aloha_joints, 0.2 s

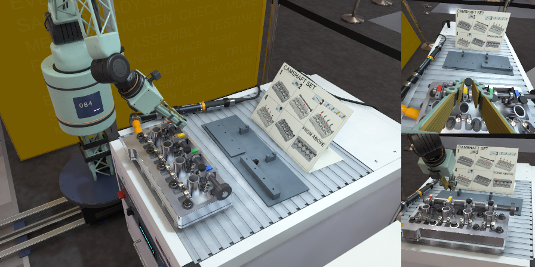R joints 0 35 123 65 43 -142, 659 214 243, 0 62 -78, 100 -6 -5, 24. Torso joints 143. Camera 1572 -217 995, -67 39 -63, 50 87 0
[-0.006, 0.612, 2.143, 1.131, 0.757, -2.480, 0.14, 0.143]

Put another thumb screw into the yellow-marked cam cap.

[0.053, 0.628, 2.158, 1.132, 0.787, -2.619, 0.00, 0.143]
